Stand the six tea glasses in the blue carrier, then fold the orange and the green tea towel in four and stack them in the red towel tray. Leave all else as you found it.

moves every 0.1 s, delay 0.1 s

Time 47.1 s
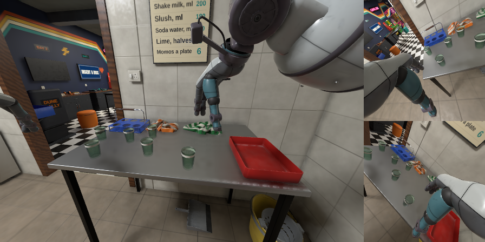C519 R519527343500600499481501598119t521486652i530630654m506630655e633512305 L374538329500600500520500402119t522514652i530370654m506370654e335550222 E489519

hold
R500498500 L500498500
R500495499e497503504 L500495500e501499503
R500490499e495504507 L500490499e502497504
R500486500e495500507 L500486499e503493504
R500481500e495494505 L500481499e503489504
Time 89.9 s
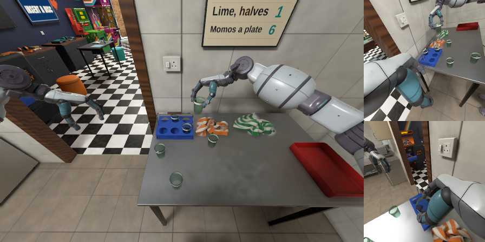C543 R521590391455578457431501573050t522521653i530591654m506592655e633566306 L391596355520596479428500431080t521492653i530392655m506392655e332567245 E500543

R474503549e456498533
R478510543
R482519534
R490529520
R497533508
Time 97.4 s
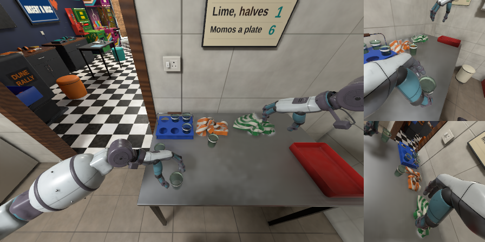C543 R611596354521596521428500570080t521508653i530608655m506608655e673541226 L491639309545579458432500427071t521487653i529395655m506395654e354612250 E500543

L504508495t500503500i500499500m500499500
hold
Lm500499500
hold
Lt500498500i500501500m500502500
Lt500495500i500504500m500505500
Lm500505500
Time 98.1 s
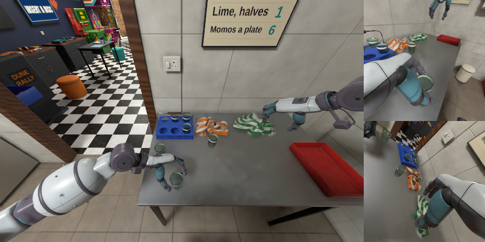C543 R611596354521596521428500570080t521508653i530608655m506608655e673541226 L493642308545579458432500427073t521488653i530395655m506395654e356614249 E500543

Lt500496500i500504500m500505500
Lt500496500i500505500m500505500
Li500505500m500505500
Lt500496500i500505500m500505500
Lt500496500i500505500m500505500
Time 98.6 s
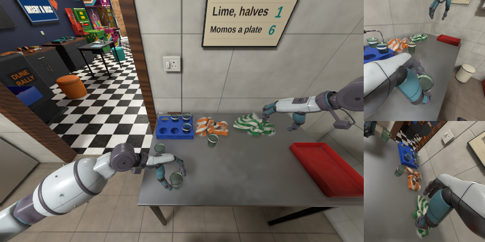C543 R611596354521596521428500570080t521508653i530608655m506608655e673541226 L493642308545579458432500427059t521482653i529402655m506403655e356614249 E500543

Lt500496500i500506500m500505500
Lt500501500i500506500m500501500
Lt500494499i500504499m500501499
Lt501486498i500507498m500503499
L500498500t501479497i500510498m500506499
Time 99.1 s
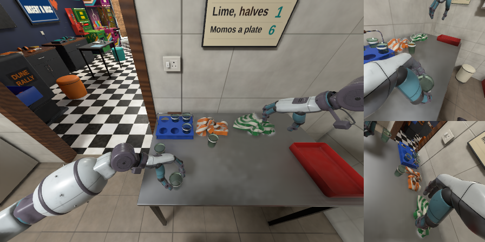C543 R611596354521596521428500570080t521508653i530608655m506608655e673541226 L493642308545579458432500427053t521481653i530408655m506408654e356614249 E500543

L498488500i500511498
L494475499t501481497i500513498m500508498
L483467497
L471465493t502481497
L462465491
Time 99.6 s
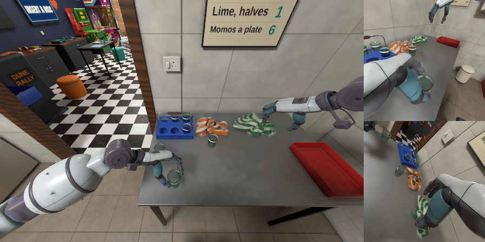C543 R611596354521596521428500570080t521508653i530608655m506608655e673541226 L489634307545579458432500427050t521478653i530408654m505408654e352609249 E500543

L458466490
L457467490
L457468492
L458470502
L460474516
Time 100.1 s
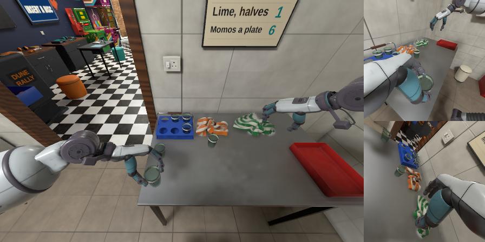C543 R611596354520596521428500570080t521508653i530608655m506608655e673541226 L469616302545579459432501427050t522478653i530408654m505408654e335580238 E500543

L469484534
R500500501 L478493547
L485499554
L487499556
L488500555
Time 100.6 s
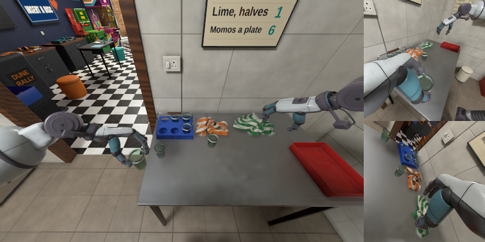C543 R611596354521596521428500570080t521508653i530608655m506608655e673541226 L454608320545579458432500427050t522478653i530408655m505408654e334578241 E500543

L489500554
L489501554
L489501554
L488501555
L488501555e522508540
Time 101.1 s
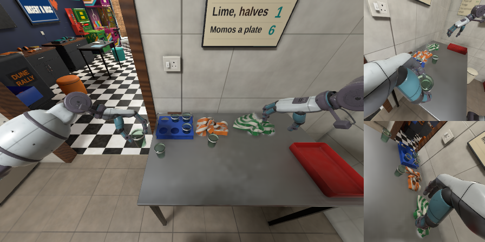C543 R611596354521596521428500570080t521508653i530608655m506608655e673541226 L447608347545578458432500427050t522478653i530408655m505408654e345592259 E500543

L489501554
L489500554
L488500554
L488500555
L489501555501500502500
